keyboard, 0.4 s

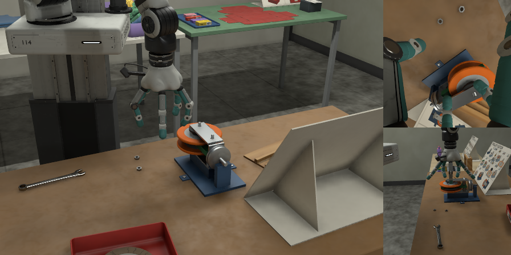R -71 506 1065, 1 100 0, 93 -1 36, 97, tips 0 -61 146, 111 -36 131, 32 44 146, -32 44 147, -109 -36 132. Camera 664, 0 45 89, 100 -1 0

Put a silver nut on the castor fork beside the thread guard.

> a52 f15 s1 e2 x32 thumb 0 11 0 middle -8 -12 -9 ring 9 -12 -9
